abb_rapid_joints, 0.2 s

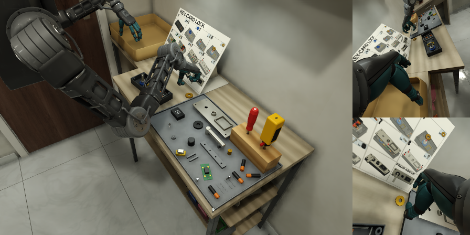R joints 24 18 -39 97 2 -79 47, 571 -115 82, 0 0 -100, 99 -13 0, 31, tips 16 14 110, 16 78 110, 6 43 75, -10 40 66. L joints 8 42 2 103 74 -87 -53, 473 335 153, 0 -1 -100, -42 91 -1, 96, tips 15 12 123, 21 -106 124, 4 -106 125, -13 -107 122. Torso joints 418. Base. Camera 33 -870 783, 37 60 -71, 85 -53 -1
T_ROB_R: MoveAbsJ [24.3,17.9,-38.6,97.0,2.5,-78.9,47.0], vmax, fine, tool0;
T_ROB_R: g_MoveTo 31.2;
T_ROB_R: Set_thumb [15.7,14.4,109.7];
T_ROB_R: Set_index [15.7,77.8,109.6];
T_ROB_R: Set_middle [6.1,43.4,74.6];
T_ROB_R: Set_ring [-9.9,40.5,65.8];
T_ROB_L: MoveAbsJ [7.6,41.6,1.7,103.4,74.4,-86.6,-52.8], vmax, fine, tool0;
T_ROB_L: g_MoveTo 96.0;
T_ROB_L: Set_thumb [15.1,12.0,123.1];
T_ROB_L: Set_index [21.1,-105.7,124.2];
T_ROB_L: Set_middle [4.0,-106.2,125.3];
T_ROB_L: Set_ring [-12.5,-106.9,121.5];
Set_torso [418.4];
Set_base [0.0,0.0,0.0];

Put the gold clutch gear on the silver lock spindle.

T_ROB_R: MoveAbsJ [24.3,14.3,-38.3,94.6,-3.9,-83.2,54.6], vmax, fine, tool0;
T_ROB_R: g_MoveTo 28.1;
T_ROB_R: Set_thumb [15.7,16.9,107.0];
T_ROB_R: Set_index [16.1,77.0,108.7];
T_ROB_R: Set_middle [6.1,43.5,74.1];
T_ROB_R: Set_ring [-9.9,40.5,65.6];
Set_base [-0.1,0.0,0.0];
